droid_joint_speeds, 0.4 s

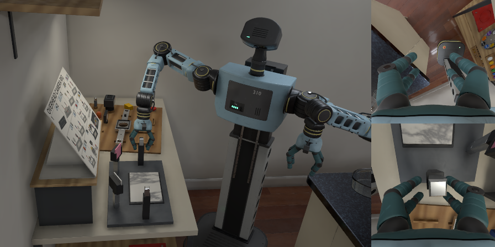R joints 59 114 -87 132 -97 48 -108, 308 -411 105, 22 10 -97, 59 -80 5, 43, tips 19 -29 131, 19 30 131, -19 29 131, -19 -29 131. L joints 82 79 -61 126 -78 108 -41, 361 300 300, 0 0 -100, 0 -100 0, 60, tips 19 38 131, 19 -38 131, -19 -37 131, -19 38 131. Torso joints 730. Base. Camera 1510 353 978, -81 -37 -46, -46 89 9

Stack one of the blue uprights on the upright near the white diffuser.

[0.10, 0.29, 0.07, 0.05, 0.28, 0.13, -0.27, 0.62, 0.000, 0.000, 0.000, 0.000, 0.000, 0.000, 0.000, 0.000, 0.000, 0.000, 0.000, 0.000, 0.00, -0.01, 0.00, -0.01, 0.00, 0.00, 0.00, 0.46, 0.000, 0.000, 0.000, 0.000, 0.000, 0.000, 0.000, 0.000, 0.000, 0.000, 0.000, 0.000, 0.000, 0.000, 0.000, 0.000]
